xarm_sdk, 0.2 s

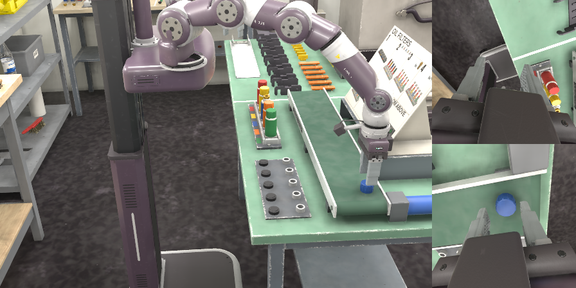R 538 -402 964, -1 1 -100, -1 -100 -1, 49. L 244 476 1111, 0 0 -100, 84 -55 0, 57. Base. Camera 112 -1519 1683, 2 88 -47, 100 -4 -4
right.set_servo_cartesian([537.6, -401.6, 964.1, -179.6, 0.5, -0.7])
right.set_gripper_position(443)
left.set_servo_cartesian([244.1, 476.1, 1111.4, -179.9, -0.2, 56.9])
left.set_gripper_position(512)
base.move(0.0, 0.0, 0.0)

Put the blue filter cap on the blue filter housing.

right.set_servo_cartesian([536.9, -403.8, 940.1, -179.6, 0.4, -0.7])
left.set_servo_cartesian([244.3, 476.0, 1111.4, -179.9, -0.2, 56.9])
base.move(0.2, 0.0, 0.0)
